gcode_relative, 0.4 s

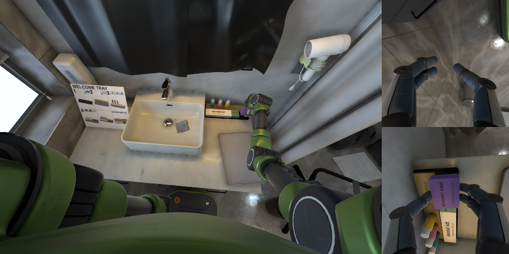R 725 -321 879, 13 0 -99, -99 -4 -13, 47, tips 0 -32 145, 12 32 146, -12 32 146. L 47 479 743, 0 34 -94, -51 -81 -30, 30, tips 0 24 145, 12 -23 146, -12 -23 146. Base. Camera 99 6 1692, 49 5 -87, 9 -100 0

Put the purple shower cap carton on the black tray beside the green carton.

T1 G91 G1 X0.0 Y-0.7 Z-1.6 A0.0 B0.0 C0.0 S31.9
T1 M100 (thumb) 0.0 -1.7 0.2
T2 G91 G1 X0.0 Y0.0 Z0.0 A0.0 B0.0 C0.0 S29.5
